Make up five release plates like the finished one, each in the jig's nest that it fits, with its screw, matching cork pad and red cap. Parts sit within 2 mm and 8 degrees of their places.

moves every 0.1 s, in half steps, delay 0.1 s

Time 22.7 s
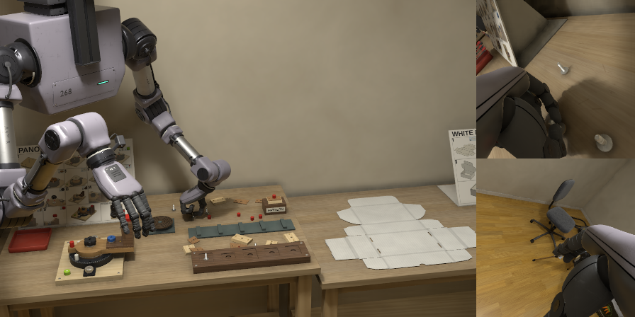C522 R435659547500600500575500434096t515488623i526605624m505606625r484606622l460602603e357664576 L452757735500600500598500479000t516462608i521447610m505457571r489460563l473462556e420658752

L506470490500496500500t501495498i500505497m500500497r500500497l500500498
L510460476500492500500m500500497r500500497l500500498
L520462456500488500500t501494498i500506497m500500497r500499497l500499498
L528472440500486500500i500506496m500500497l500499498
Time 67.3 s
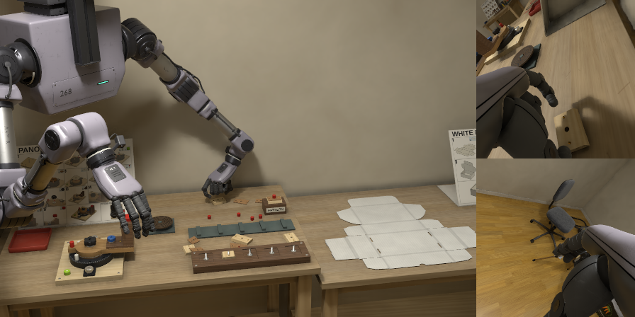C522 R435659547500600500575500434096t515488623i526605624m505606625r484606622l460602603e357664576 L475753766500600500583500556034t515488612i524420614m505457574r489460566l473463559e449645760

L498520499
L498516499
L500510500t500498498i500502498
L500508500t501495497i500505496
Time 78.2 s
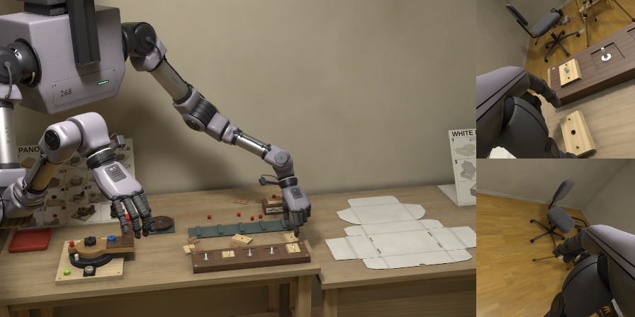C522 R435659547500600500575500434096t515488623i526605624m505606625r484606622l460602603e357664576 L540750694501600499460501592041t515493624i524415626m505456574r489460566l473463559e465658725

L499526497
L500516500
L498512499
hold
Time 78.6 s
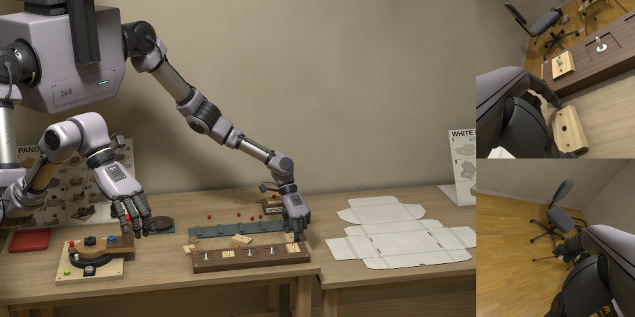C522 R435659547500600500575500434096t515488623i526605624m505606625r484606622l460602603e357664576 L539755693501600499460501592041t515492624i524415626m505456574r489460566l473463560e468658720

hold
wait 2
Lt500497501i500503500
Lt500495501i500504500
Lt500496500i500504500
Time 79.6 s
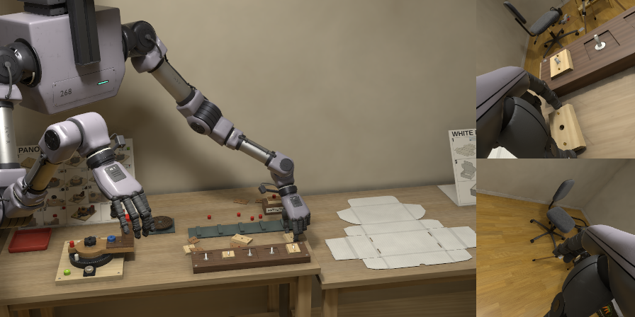C522 R435659547500600500575500434096t515488623i526605624m505606625r484606622l460602603e357664576 L539756693501600499460501592037t515490624i523420626m505456574r489460566l473463560e468658720

Lt501486499m500500497r500500497l500500497
L502496501t501483498i499514498m500500497r500500497
L502488501m500500497r500500497l500500498
L502476501t502484499m500500497r500500497l500500498
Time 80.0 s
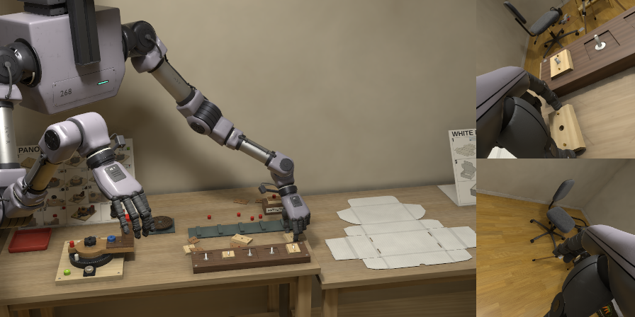C522 R435659547500600500575500434096t515488623i526605624m505606625r484606622l460602603e357664576 L540755693501600499460501592034t514488624i523421626m505456570r489460562l473463557e468658721

L500464500t503485499i499515498m500500497r500500497l500500498
L493452496
L482442491500502500500m500500497r500499497l500499498
L462452481500504500500
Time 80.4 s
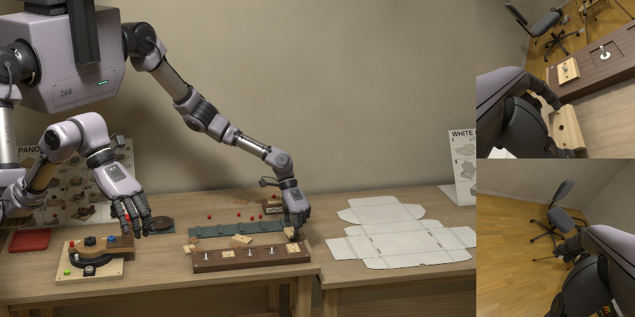C522 R435659547500600500575500434096t515488623i526605624m505606625r484606622l460602603e357664576 L539746693501600499460501592034t514488624i523421626m505456567r489460559l473463554e461658732

L445476471497506501500m500500497r500499498l500499498
L425494461497506501500
L412502456499504502500m500499498r500499499l500499498
L404502453500504500500
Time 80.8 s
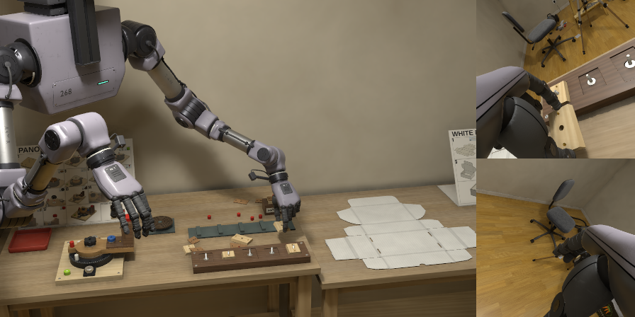C522 R435659547500600500575500434096t515488623i526605624m505606625r484606622l460602603e357664576 L526741686501600499463501593034t514488624i523421626m505456564r488458557l473461552e449660739

L403500452500506500500
L404498450500506500500
L405498449499506502500
L403498448
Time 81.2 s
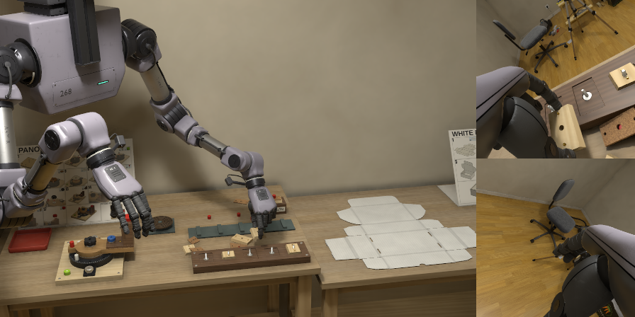C522 R435659547500600500575500434096t515488623i526605624m505606625r484606622l460602603e357664576 L506741676501600499467501594035t514488624i523421626m505455563r488458556l472461551e433665739

L401498451500504500500
L401500451500506500500
L405502451499506502500
L413502454499506502500
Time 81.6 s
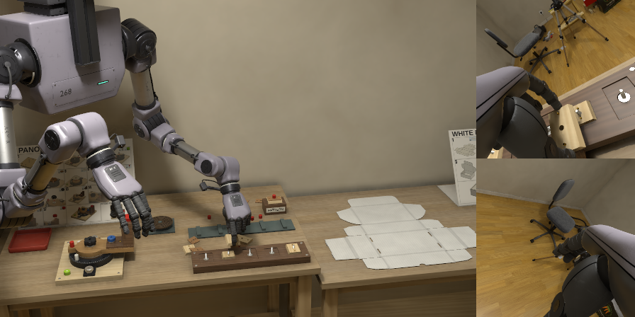C522 R435659547500600500575500434096t515488623i526605624m505606625r484606622l460602603e357664576 L485741666501600499470501595035t514488624i523421626m505455563r488458556l472461551e413669731

L425502461500506500500
L447506472
L467512482500504500500
L482512491
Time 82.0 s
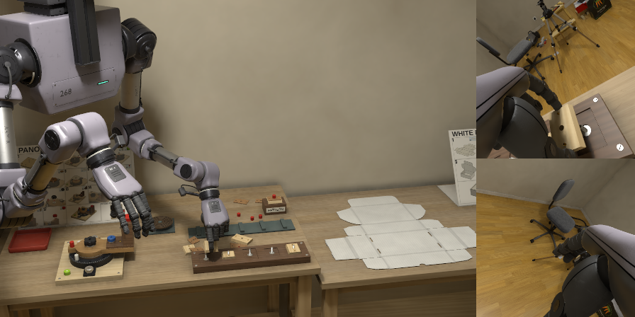C522 R435659547500600500575500434096t515488623i526605624m505606625r484606622l460602603e357664576 L471742658501600499473501596035t514488624i523421626m505455563r488458556l472461551e401669723

L494506499
L497502501499500502500
L500500500t504485498r500499500l500499500
hold
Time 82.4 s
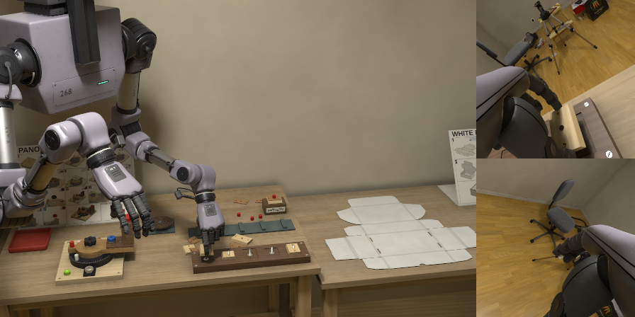C522 R435659547500600500575500434096t515488623i526605624m505606625r484606622l460602603e357664576 L469743658500600499474501597035t514488624i523421626m505455563r488458556l472461551e401669723

L500502500
L498510499502498501500
L498514499
L500510500500498500500t501485499
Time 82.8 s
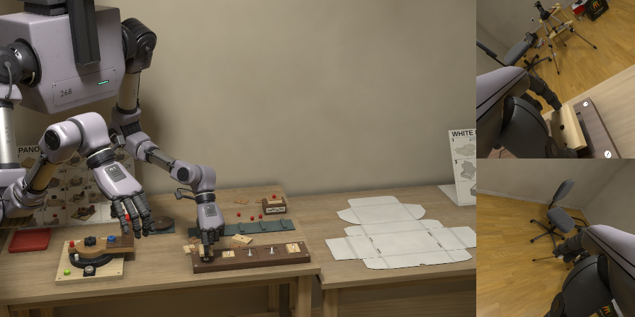C522 R435659547500600500575500434096t515488623i526605624m505606625r484606622l460602603e357664576 L469744658500600499474501596035t516488624i523421626m505455563r488457556l472460551e401670722

L499508502
L498508499
L499506497
hold
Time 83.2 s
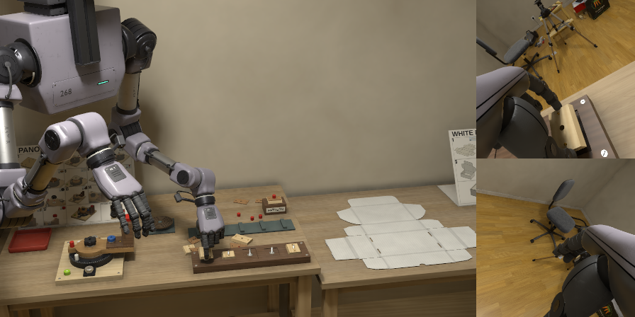C522 R435659547500600500575500434096t515488623i526605624m505606625r484606622l460602603e357664576 L469746657500600499473501596035t515488625i523421626m505455563r488457556l472460551e401670722

hold
hold
L502508501
L502514501
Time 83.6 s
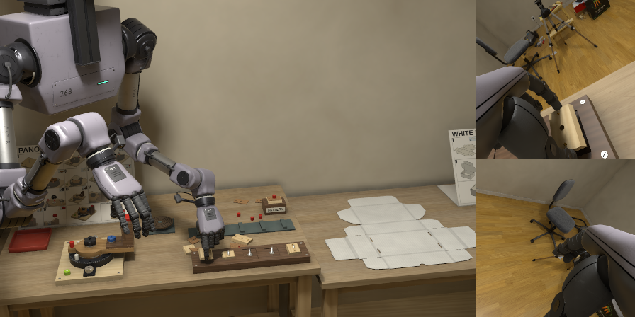C522 R435659547500600500575500434096t515488623i526605624m505606625r484606622l460602603e357664576 L469747657500600499473501596035t515488625i523421626m505455563r488457556l472460551e401670722

L502512501
L500508500
L500508500
L500506500
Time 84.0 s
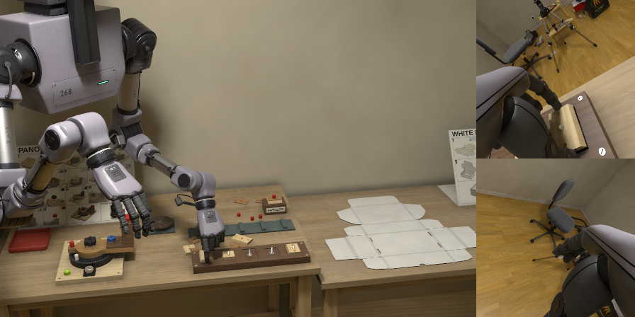C522 R435659547500600500575500434096t515488623i526605624m505606625r484606622l460602603e357664576 L469749658500600499473501596035t515488625i523421626m505455563r488457556l472460551e402670721

L500506500
L499506502
hold
hold
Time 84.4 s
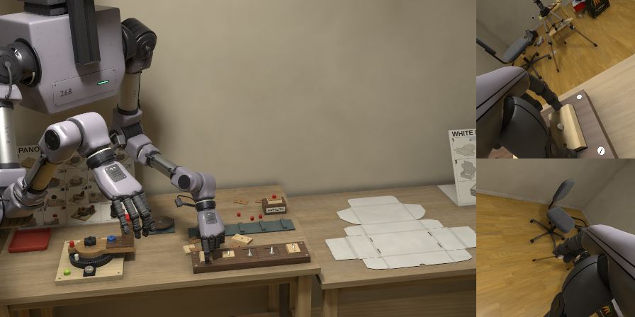C522 R435659547500600500575500434096t515488623i526605624m505606625r484606622l460602603e357664576 L469750658500600499473501596035t515488625i523421626m505455563r488457556l472460551e402670721

L500502500500502500500t500492499i499508499
Lt500501500i500501500
Li500499500
hold
L497502501t501500500i500499500
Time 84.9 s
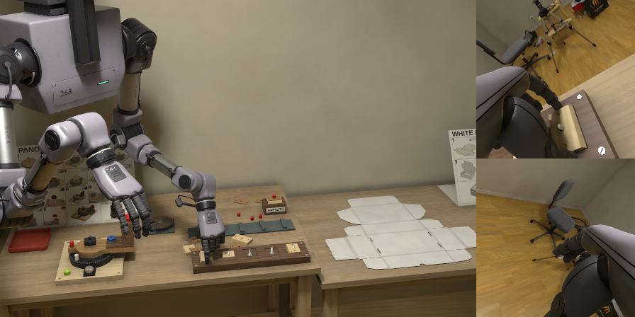C522 R435659547500600500575500434096t515488623i526605624m505606625r484606622l460602603e357664576 L469750658500600499474501597038t515491624i523420626m505455563r488457556l472460551e403670721

Lt500501500i500499500
Lt500504500i500496500
Li501495500
Lt501505500
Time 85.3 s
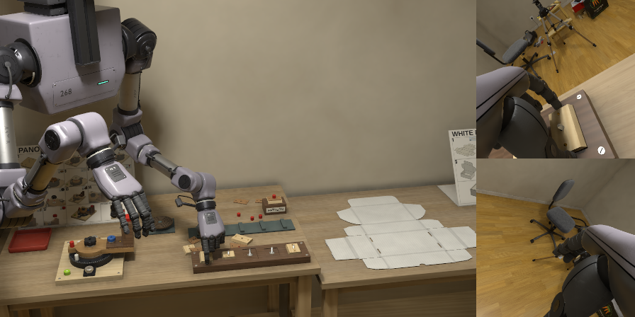C522 R435659547500600500575500434096t515488623i526605624m505606625r484606622l460602603e357664576 L469750658500600499474501597040t515492624i524418626m505455563r488457556l472460551e402670721

L500500500i500497500
L500496500i500499500
L500488500t499500500m500501511r501503510l501503509
L502480501t500497500i500503500l501503508
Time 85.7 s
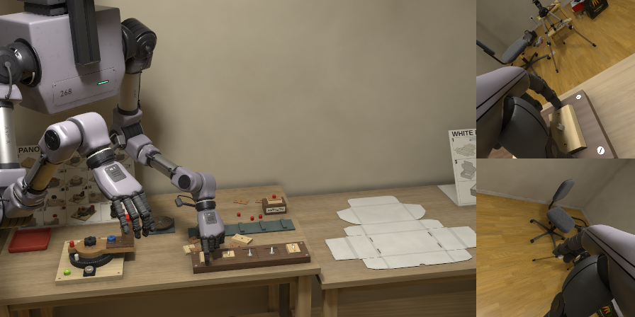C522 R435659547500600500575500434096t515488623i526605624m505606625r484606622l460602603e357664576 L469749658500600499474501597046t516496624i524414626m505455563r488457556l472460551e402670721

L503476502500498500500t500491500i499508500m500500507r500502506l500501505
L508474510500488500500t500499500i500501500m500500503r500500502l500500502
L514476520500478500500t499503500i500498500r500500501
L525484536500470500500t500505500i501495500
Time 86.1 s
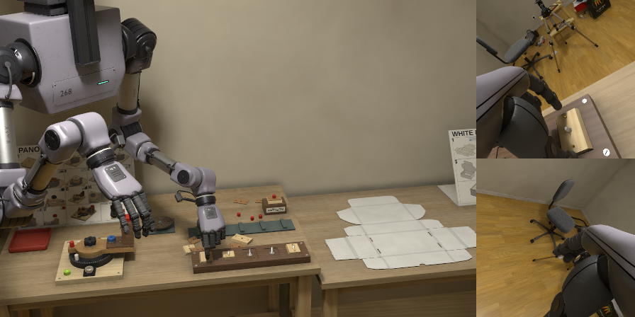C522 R435659547500600500575500434096t515488623i526605624m505606625r484606622l460602603e357664576 L470744659500600499468501595039t515491625i524418626m505457573r489460565l473462559e400669724

L538494549500466500500t500504500i501495500
L548500560500462500500t500503500i500494500
L551502566499462497500
L553502567499464497500
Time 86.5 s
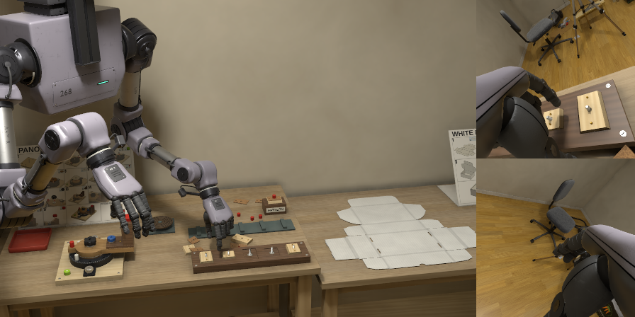C522 R435659547500600500575500434096t515488623i526605624m505606625r484606622l460602603e357664576 L479743670500600499445501584048t515497625i524411626m505457574r489460566l473463560e404666734

L553502570501462498500
L555500571501462498500
L551504569501462498500
L545516560500462500500
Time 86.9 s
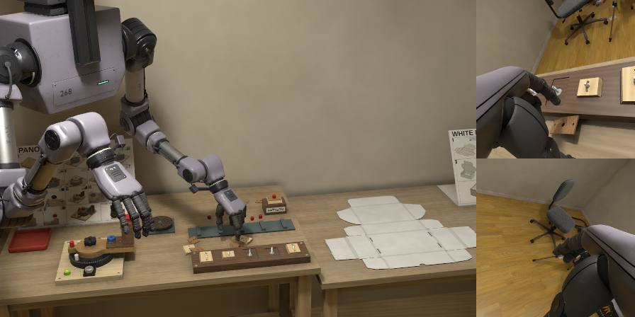C522 R435659547500600500575500434096t515488623i526605624m505606625r484606622l460602603e357664576 L490743685501600499424501566049t515497625i524410626m505457574r489460566l473463560e410663743

L534526544501466498500
L522526530501470498500
L512520519501476498500
L506510509
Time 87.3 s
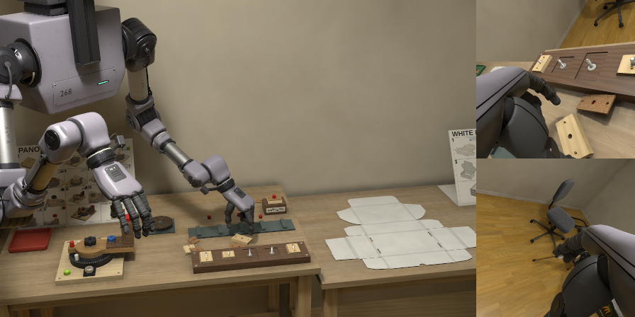C522 R435659547500600500575500434096t515488623i526605624m505606625r484606622l460602603e357664576 L496748694501600499411501546049t515497625i524410626m505457574r489460566l473463560e412663742

hold
hold
hold
L501514498
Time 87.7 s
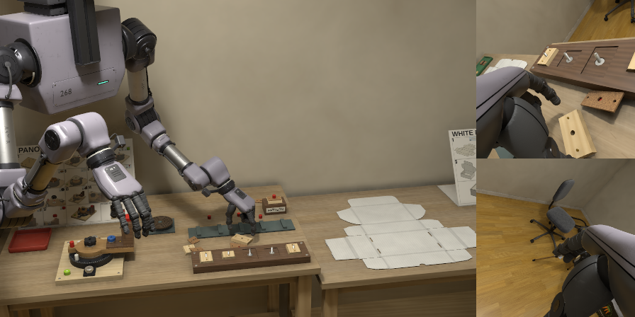C522 R435659547500600500575500434096t515488623i526605624m505606625r484606622l460602603e357664576 L497748694501600499410502543049t515497625i524410626m505457574r489460566l473463560e412664742

L501528498
L499530497
L498524499
L500518500
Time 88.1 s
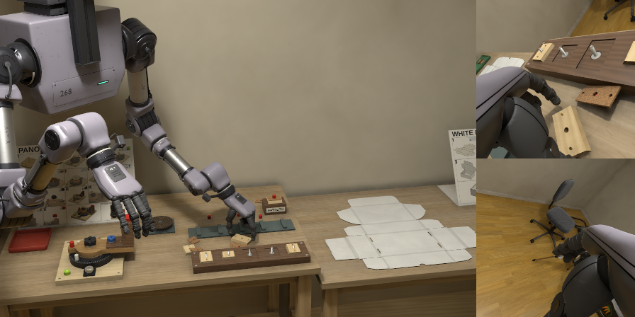C522 R435659547500600500575500434096t515488623i526605624m505606625r484606622l460602603e357664576 L497754694502600499410502543049t515497625i524410626m505457574r489460566l473463560e413666738

L500512500
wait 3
Lt500498500i500503500
Lt500496500i499504500
Li499504500
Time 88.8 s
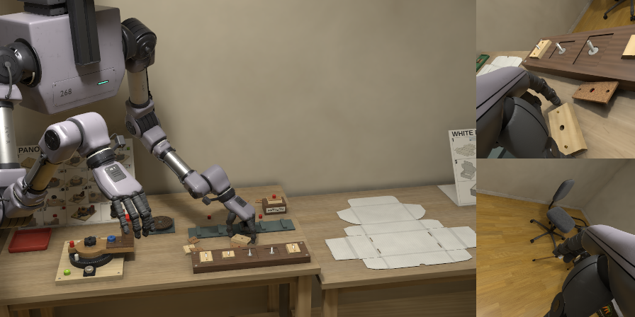C522 R435659547500600500575500434096t515488623i526605624m505606625r484606622l460602603e357664576 L497755694502600499410502543045t515495625i524413626m505457574r489460566l473463560e413666737

Lt500496500i500504500
Lt500496500i500504500
Li500504500
Lt500501500i500501500
Lt501496500i500505500m500500499r500500499l500500499
Lt501489500i499511499m500500497r500500497l500500497
Lt501485499i499514498
L500496500m500500497r500500497l500500497
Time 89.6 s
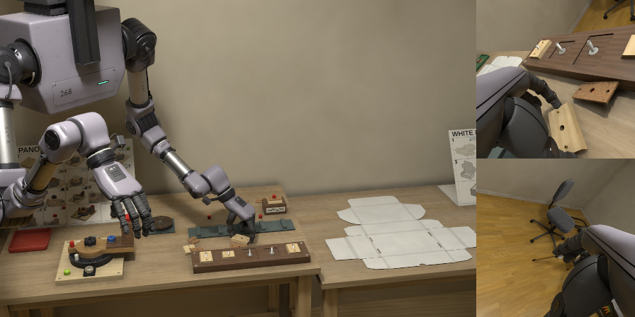C522 R435659547500600500575500434096t515488623i526605624m505606625r484606622l460602603e357664576 L497755694502600499410502543039t515492625i524418626m505457572r489460563l473463557e413666737

L500490500t501485499i499514499m500500497r500500497l500500498
L500476500m500500497l500500498
L500462500m500500497r500500497l500500498
L501452494500508500500m500500497l500499498
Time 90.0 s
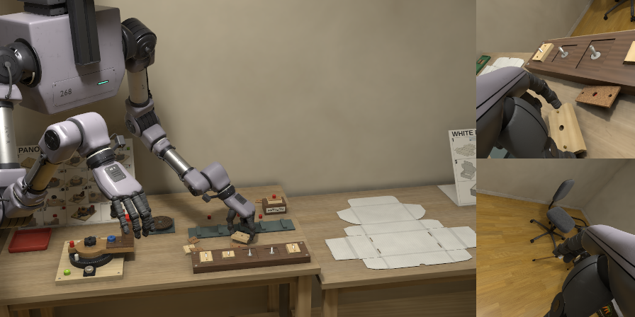C522 R435659547500600500575500434096t515488623i526605624m505606625r484606622l460602603e357664576 L497750694502600499410502543039t514491624i524418626m505457568r489460560l473463555e413665740

L507444481500522500500t503485499m500500497r500499497l500499498
L512452461502538501500
L516476439501550503500m500499497r500499498l500499498
L519494420499554502500
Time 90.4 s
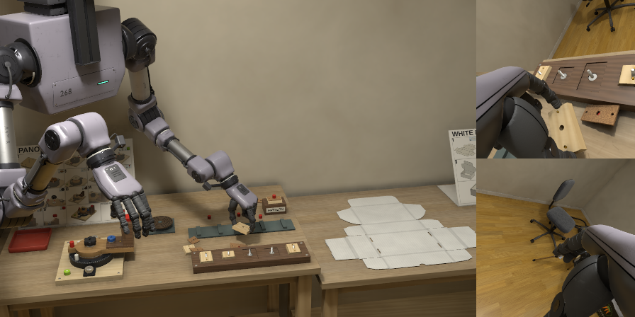C522 R435659547500600500575500434096t515488623i526605624m505606625r484606622l460602603e357664576 L499742686501600500423501564039t514491624i524418626m505456565r488459557l473461552e417664743

L521498408499556502500
L521498408499556502500t502486499i499515498m500499499r500499499l500499499
L520498418499556502500
L513502440500550500500
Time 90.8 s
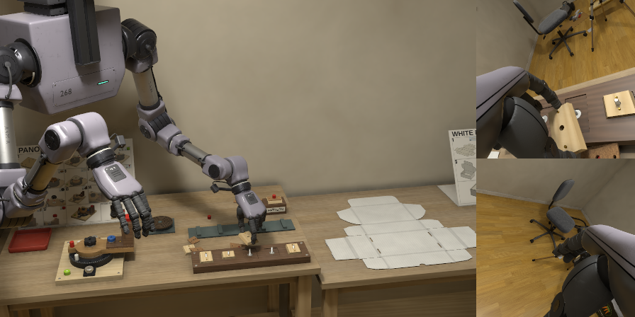C522 R435659547500600500575500434096t515488623i526605624m505606625r484606622l460602603e357664576 L503741668501600499455501589040t515491624i524418626m505455563r488458556l472460551e428669731

L508510460498540499500
L504512479497526501500
L500506493499512502500
hold
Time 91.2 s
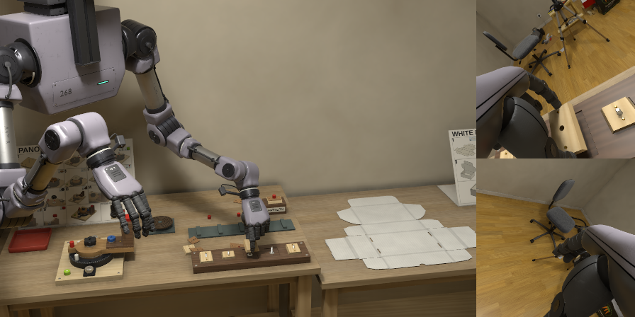C522 R435659547500600500575500434096t515488623i526605624m505606625r484606622l460602603e357664576 L505743662501600498474502597040t514491624i524418626m505455563r488458556l472460551e434670726

hold
hold
hold
L500506500
L498512499
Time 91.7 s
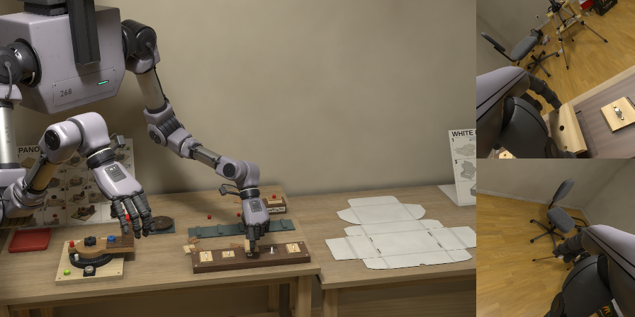C522 R435659547500600500575500434096t515488623i526605624m505606625r484606622l460602603e357664576 L504743662500600499474501597040t514491624i524418626m505455563r488458556l472460551e434670726

L497512498
L497510501
L499508502
L502508501
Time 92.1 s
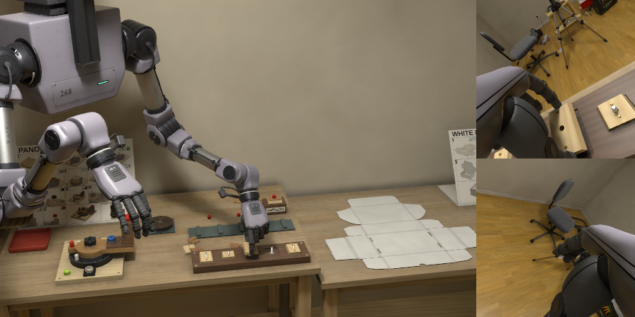C522 R435659547500600500575500434096t515488623i526605624m505606625r484606622l460602603e357664576 L504746663500600499474501597040t514491624i524418626m505455563r488458556l472460551e434670725

L500504500
hold
hold
hold
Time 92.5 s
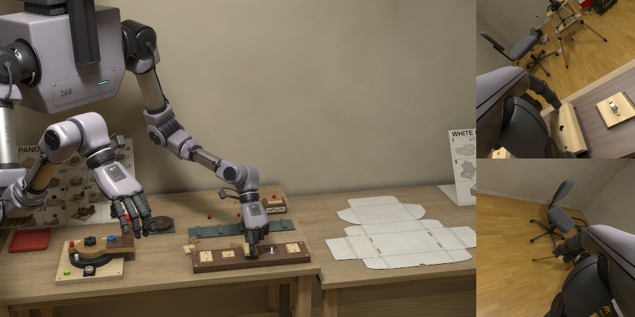C522 R435659547500600500575500434096t515488623i526605624m505606625r484606622l460602603e357664576 L504746663500600499474501597040t514491624i524418626m505455563r488458556l472460551e434670725

L501506498
L501514498
L500514500
L499512502
L500508500
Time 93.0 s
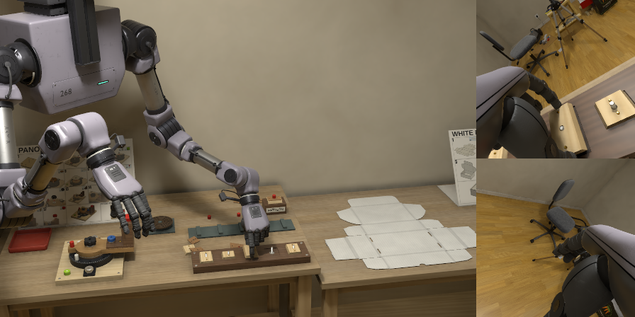C522 R435659547500600500575500434096t515488623i526605624m505606625r484606622l460602603e357664576 L504749662500600498474502597040t514491624i524418626m505455563r488458556l472460551e434670723

L501506498
L500504500
L500504500
L500504500
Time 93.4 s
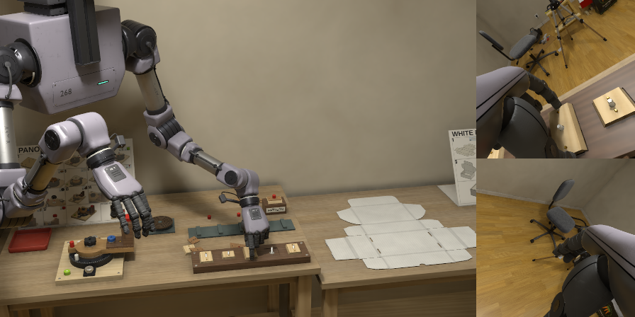C522 R435659547500600500575500434096t515488623i526605624m505606625r484606622l460602603e357664576 L504750662500600499474502597040t514491624i524418626m505455563r488458556l472460551e435671723

hold
hold
Lt501492500i499507500
Lt500501500i500501500
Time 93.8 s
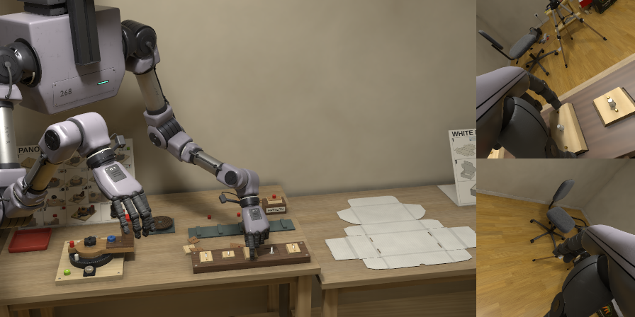C522 R435659547500600500575500434096t515488623i526605624m505606625r484606622l460602603e357664576 L504750662500600499474501597040t515492624i524418626m505455563r488458556l472460551e435671722

Li500499500
Lt500501500
L499502502t500501500i500499500
Li500499500
Lt500504500i500497500
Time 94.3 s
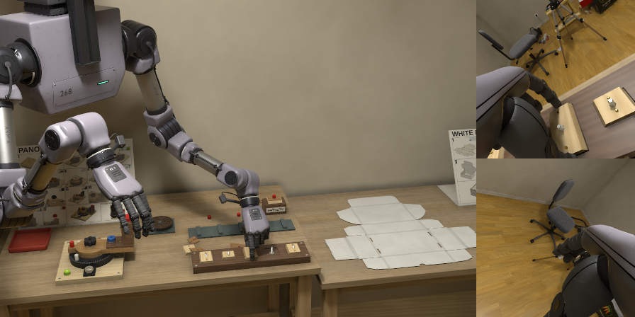C522 R435659547500600500575500434096t515488623i526605624m505606625r484606622l460602603e357664576 L504750662500600499474501597043t515493624i524416626m505455563r488458556l472460551e435671722

hold
Lt500504500
Lt500504500
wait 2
L499496502
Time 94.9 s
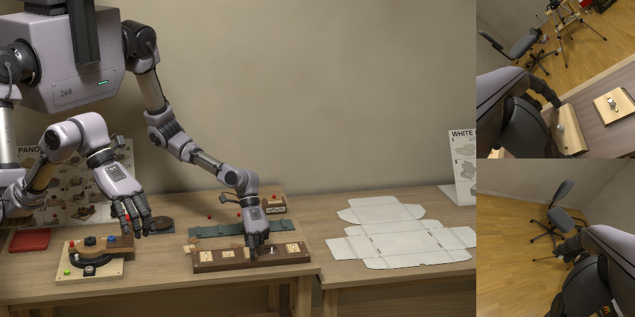C522 R435659547500600500575500434096t515488623i526605624m505606625r484606622l460602603e357664576 L504750662500600499474501597048t515497624i524414626m505455563r488458556l472460551e435671722

L499488502
L500478500502500501500t500498500i500498500m500501504r500501504l500501503
L501474498t500497500m500502507r500501505l501502505
L501480498m500502507r500501505l501502506
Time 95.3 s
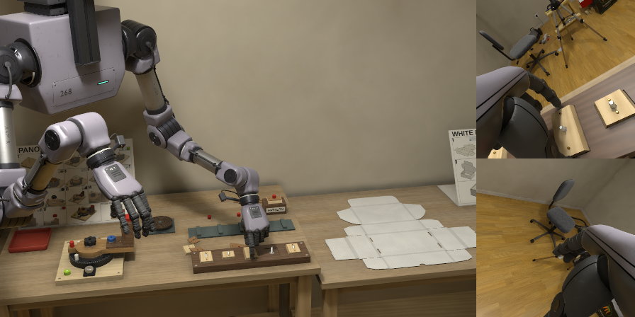C522 R435659547500600500575500434096t515488623i526605624m505606625r484606622l460602603e357664576 L504747662500600499474501597048t515498624i524413626m505456565r488458558l472461552e434670724

Lm500500506r500501505l500501505
Lm500500505r500501505l500500504
hold
Lm500500502
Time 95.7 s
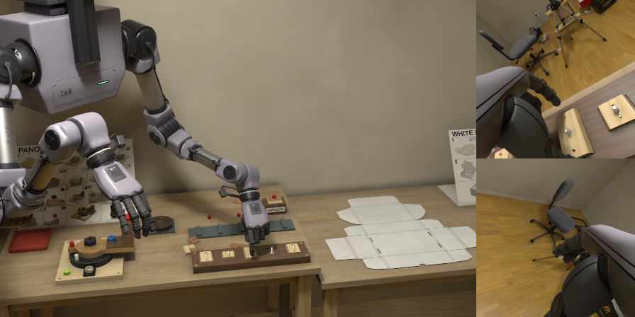C522 R435659547500600500575500434096t515488623i526605624m505606625r484606622l460602603e357664576 L504745662500600500474500597046t515496624i524412626m505457573r489460565l473462559e434670724

Li500499500r500500501
Lt500503500i500495500
Lt500509500i501489500
Lt500514499i501486499
Lt501513499i501489499
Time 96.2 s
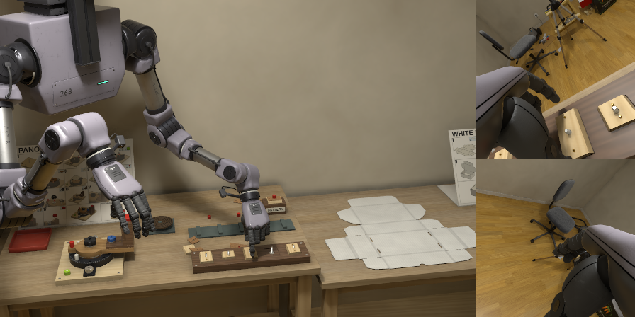C522 R435659547500600500575500434096t515488623i526605624m505606625r484606622l460602603e357664576 L504745662500600500474500597061t514505624i525400626m505457574r489460566l473462559e434670724

hold
hold
hold
hold
L498490503504482498500t500493502i500503501
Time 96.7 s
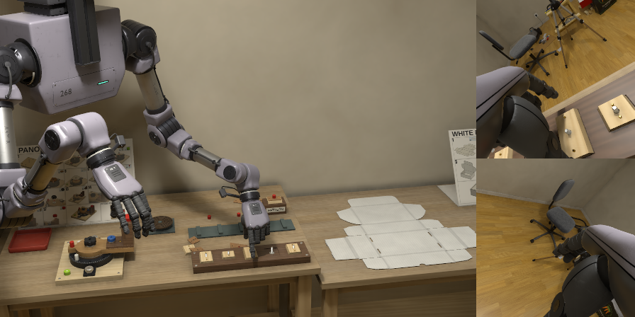C522 R435659547500600500575500434096t515488623i526605624m505606625r484606622l460602603e357664576 L504745662500600500474500597071t515513623i526397625m505457574r489460566l473462559e434670724

L496482507509462496500t500490502i500507501
L490488513511450497500t500487501i499509500
L489496519512442496500t499490500i499509499
L485500524514438497500i499508496
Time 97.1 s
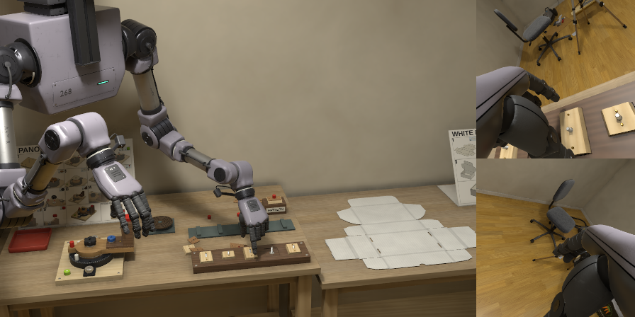C522 R435659547500600500575500434096t515488623i526605624m505606625r484606622l460602603e357664576 L503743665501600506449495586055t515502625i525406626m505457574r489460566l473462559e423672723

L484500523513438498500i500507495
L484500526514438499500t500499496i500504495
L484500530515438502500i500503496
L484502530514438504500t501495493
